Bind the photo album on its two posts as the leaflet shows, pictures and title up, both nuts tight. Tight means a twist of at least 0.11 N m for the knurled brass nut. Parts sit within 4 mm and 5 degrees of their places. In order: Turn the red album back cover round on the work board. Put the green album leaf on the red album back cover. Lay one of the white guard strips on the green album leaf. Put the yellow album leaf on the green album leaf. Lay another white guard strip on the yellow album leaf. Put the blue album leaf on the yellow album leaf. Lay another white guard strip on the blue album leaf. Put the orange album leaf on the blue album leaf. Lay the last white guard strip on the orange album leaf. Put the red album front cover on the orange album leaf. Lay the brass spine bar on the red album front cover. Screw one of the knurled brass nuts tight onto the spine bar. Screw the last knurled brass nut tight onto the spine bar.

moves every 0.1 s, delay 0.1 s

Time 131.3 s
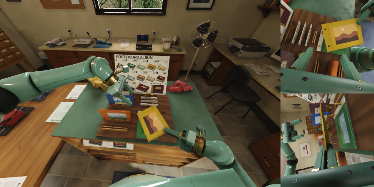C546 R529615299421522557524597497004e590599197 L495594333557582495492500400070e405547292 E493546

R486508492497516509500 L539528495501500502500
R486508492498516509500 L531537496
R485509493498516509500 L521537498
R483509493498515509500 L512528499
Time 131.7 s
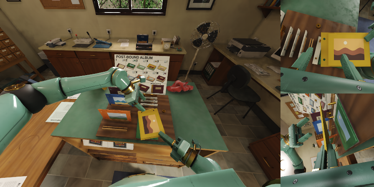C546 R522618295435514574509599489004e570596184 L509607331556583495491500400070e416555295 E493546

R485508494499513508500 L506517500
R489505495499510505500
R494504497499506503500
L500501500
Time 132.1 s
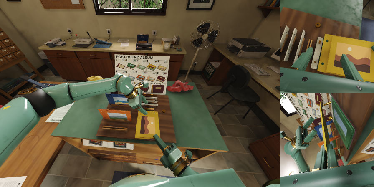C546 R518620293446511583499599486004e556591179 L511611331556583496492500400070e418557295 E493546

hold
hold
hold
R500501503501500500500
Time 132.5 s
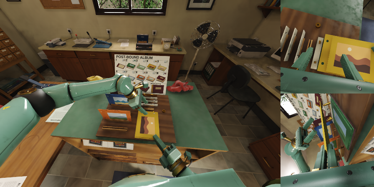C546 R517620293446511583498599486004e556591179 L511611331556583496492501400070e418557295 E493546

R500501506501499500500
R500502511501499500500
R500503514
R501505511
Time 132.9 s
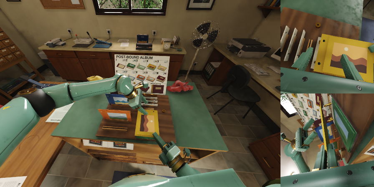C546 R517620298445510583498599487004e557595183 L511611331556583496492501400070e418557295 E493546

R501507506
R500508502
R500510500
R500514499
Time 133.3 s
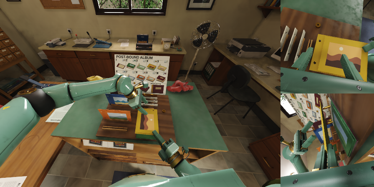C546 R517623300445510583498599487004e557597185 L511611331556583496492501400070e418557295 E493546

R500516499
R500514500
R500510500
R500506499
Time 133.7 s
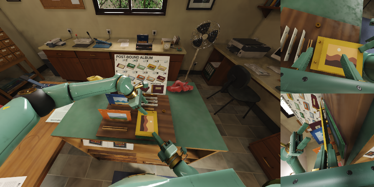C546 R517629300445510583498599487004e556598187 L511611331556583496492501400070e418557295 E493546

hold
hold
hold
R500501500500500500516
hold
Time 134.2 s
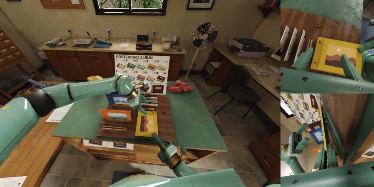C546 R517629300445510583498599487007e556598187 L511611331556583496492501400070e418557295 E493546

hold
hold
R503501495500500499500
R507501488498500498500
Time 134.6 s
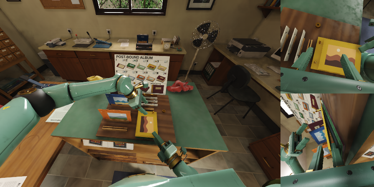C546 R518629300445510583499599487021e556598186 L511611331556583496492501400070e418557295 E493546

R517501481495500497500
R529500475494499496500e520479478
R534495478496498495500e524479481
R531488488500496495500
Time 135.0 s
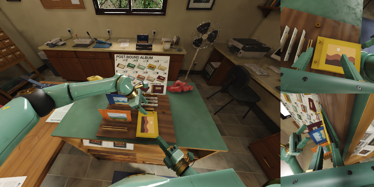C546 R527628291445519582504598480020e564590178 L511611331556583496492501400070e418557295 E493546

R522482498505493494500
R512477504508490492500
R504477508509488490500
R500484513509487489500
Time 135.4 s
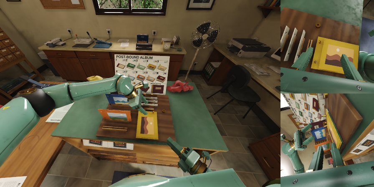C546 R535619290438519576517598489020e578589180 L511611331556583496492501400070e418557295 E493546

R499491517509487489500
R498495519509487490500
R498498519509487490500
R498499519510487489500
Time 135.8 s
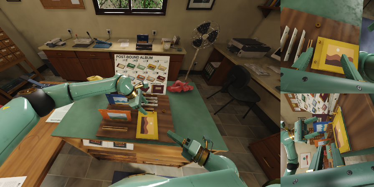C546 R535615298427521565533594507020e592596194 L511611331556583496492501400070e418557295 E493546

R498499519509487489500
R498499519509487489500
R498499519509487490500
R499499519509487490500
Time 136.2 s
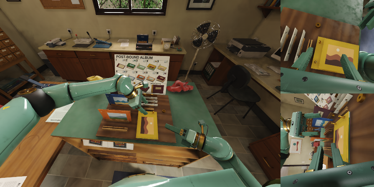C546 R534614307419525553544585528020e602599211 L511611331556583496492501400070e418557295 E493546

R499499519509488489500
R499499519509488489500
R499499519509487489500
R499499519509487489500
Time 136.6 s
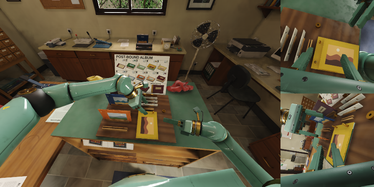C546 R533613315415532541550572548020e610598229 L511611331556583496492501400070e418557295 E493546

R499501519509487489500
R497504519509487489500
R496506519509487490500
R496507520509487490500
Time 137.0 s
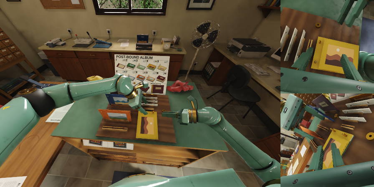C546 R532614324414542529549556567020e613596246 L511611331556583496492501400070e418557295 E493546

R496508520509487489500
R495508520509488489500
R495508520509488489500
R496509520509487489500
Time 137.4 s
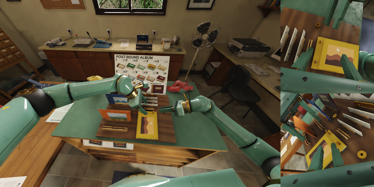C546 R530617333417552518542539582020e611593262 L511611331556583496492501400070e418557295 E493546

R496509521509487489500
R496508521509487489500
R496508520509487489500
R496508521509488489500
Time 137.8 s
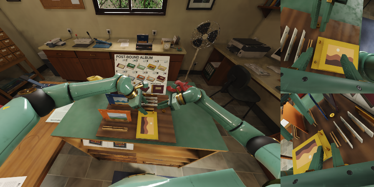C546 R528620342423563510529521593020e606589276 L511611331556583496492501400070e418557295 E493546

R496508521510488489500
R497508521510488489500
R497506517508490491500
R498505512505493494500
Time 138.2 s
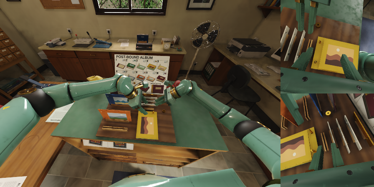C546 R527624352433574506513504599020e600584287 L511611331556583496492501400070e418557295 E493546

R499503507503496496500
R500501503
hold
hold
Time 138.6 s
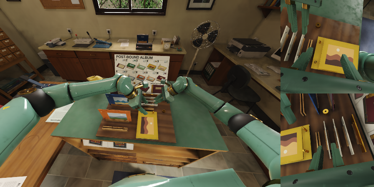C546 R526624354436577505508500600020e598583289 L511611331556583496492501400070e418557295 E493546

R500504500
R500508500
R500513499e496506497
R500517499
